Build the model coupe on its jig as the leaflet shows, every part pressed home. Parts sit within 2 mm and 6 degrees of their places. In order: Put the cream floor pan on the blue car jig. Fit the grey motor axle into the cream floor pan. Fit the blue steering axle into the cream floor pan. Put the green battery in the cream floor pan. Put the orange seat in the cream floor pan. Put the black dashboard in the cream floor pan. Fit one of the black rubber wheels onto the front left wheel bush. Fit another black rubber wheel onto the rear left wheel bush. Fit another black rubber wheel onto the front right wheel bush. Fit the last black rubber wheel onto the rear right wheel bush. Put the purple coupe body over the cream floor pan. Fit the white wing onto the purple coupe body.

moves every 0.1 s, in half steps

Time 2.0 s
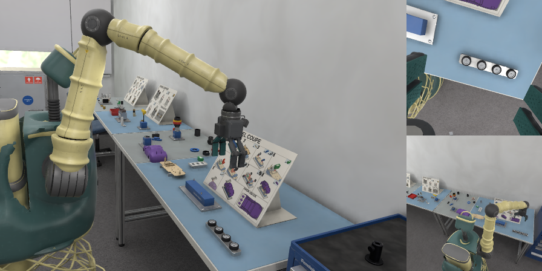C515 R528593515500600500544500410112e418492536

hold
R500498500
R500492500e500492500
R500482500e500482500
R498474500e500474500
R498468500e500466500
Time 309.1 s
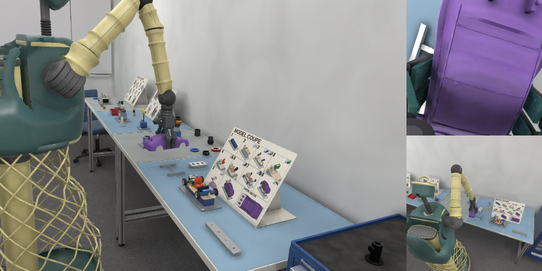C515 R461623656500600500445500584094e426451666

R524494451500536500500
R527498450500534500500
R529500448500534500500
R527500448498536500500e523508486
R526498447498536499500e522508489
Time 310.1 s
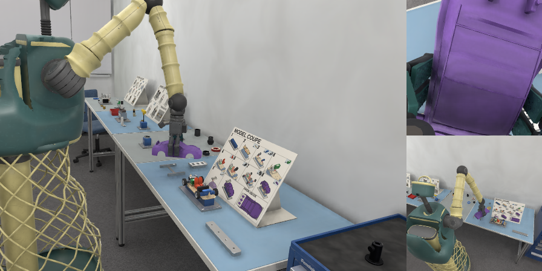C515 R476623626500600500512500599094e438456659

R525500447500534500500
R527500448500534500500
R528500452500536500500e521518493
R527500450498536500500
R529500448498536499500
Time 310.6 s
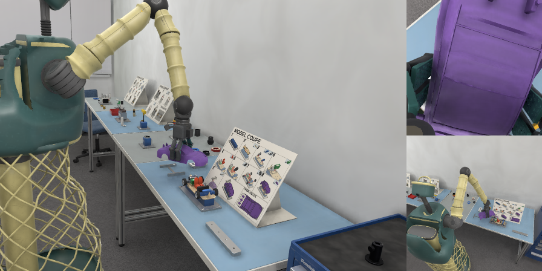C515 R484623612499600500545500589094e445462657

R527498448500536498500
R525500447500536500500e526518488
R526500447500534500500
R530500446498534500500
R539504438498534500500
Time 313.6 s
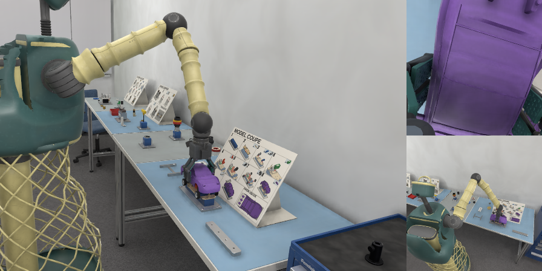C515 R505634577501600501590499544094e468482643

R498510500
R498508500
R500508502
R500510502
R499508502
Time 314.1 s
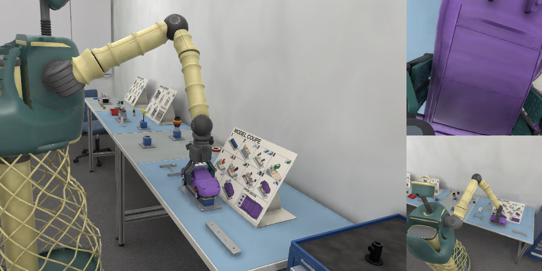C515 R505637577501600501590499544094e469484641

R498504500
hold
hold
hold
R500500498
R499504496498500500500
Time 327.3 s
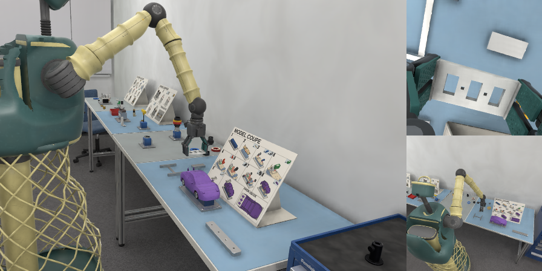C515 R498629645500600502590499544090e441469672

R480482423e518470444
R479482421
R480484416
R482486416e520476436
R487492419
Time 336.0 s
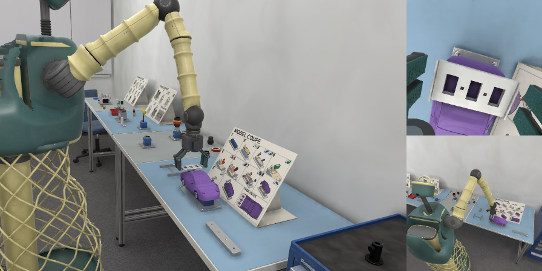C515 R496630596500600501590500544111e459464632

hold
hold
R498480500
R498460499
R497444497
R498434490e461464519
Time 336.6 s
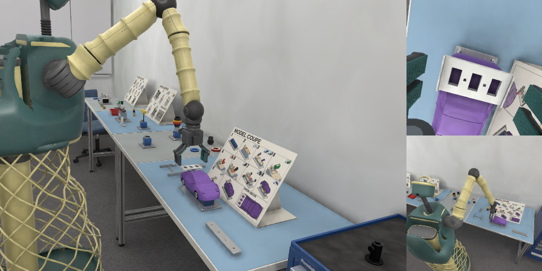C515 R496623596500600501590500544111e455460636

R499434480
R500438467
R501440461
R502442463
R500452473e479480497
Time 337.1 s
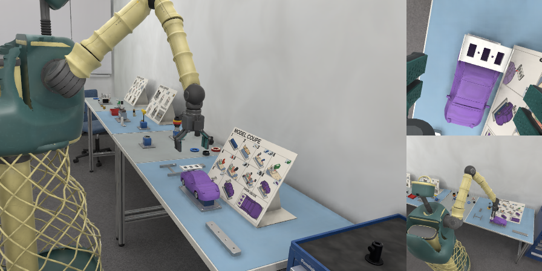C515 R496605587500600501590499544111e445451638

R498468482
R498486490
R500496498
hold
hold
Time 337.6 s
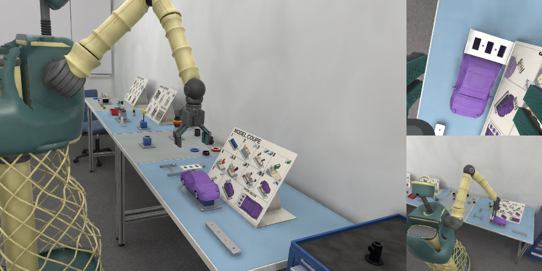C515 R496601585500600501590500544111e443449637

hold
hold
hold
hold
hold
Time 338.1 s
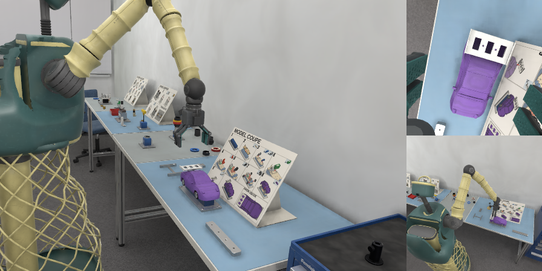C515 R496601585500600501590500544111e443449637

hold
hold
hold
hold
hold
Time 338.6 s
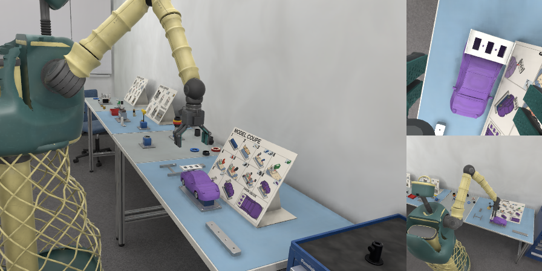C515 R496601585500600501590500544111e443449637

done
